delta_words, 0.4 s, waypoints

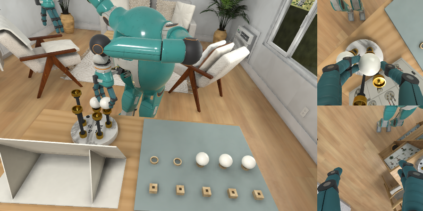R -525 321 1003, 0 100 0, 80 0 -61, 126, tips 0 -75 146, 12 74 147, -12 74 147. L -169 474 602, 0 100 0, 73 0 -69, 44, tips 0 31 145, 12 -30 146, -12 -31 147. Base. Camera 646, 6 62 78, 100 -10 0

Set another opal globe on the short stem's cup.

R right 0m500500500 L down 2 cw 47 close 16t500479494i500516496m500517496
